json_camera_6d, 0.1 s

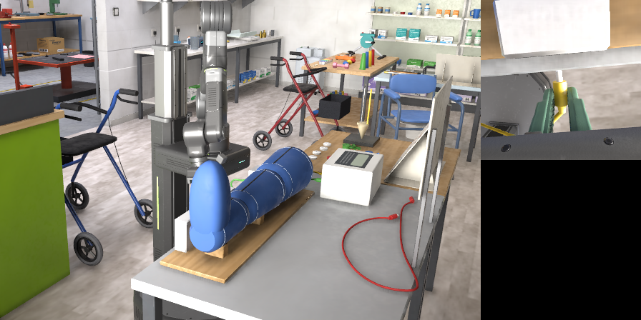R -113 131 1753, 12 96 24, -44 27 -85, 15. Base. Camera 737, 3 -95 -31
{"arm": {"position": [-0.113, 0.131, 1.753], "rotation": [0.887, 0.003, -0.461, -0.445, 0.268, -0.854], "gripper": 0.015}, "base": [0.000, 0.000, 0.000]}

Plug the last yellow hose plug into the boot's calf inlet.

{"arm": {"position": [-0.111, 0.132, 1.753], "rotation": [0.887, 0.003, -0.461, -0.445, 0.269, -0.854], "gripper": 0.000}, "base": [0.000, 0.000, 0.000]}
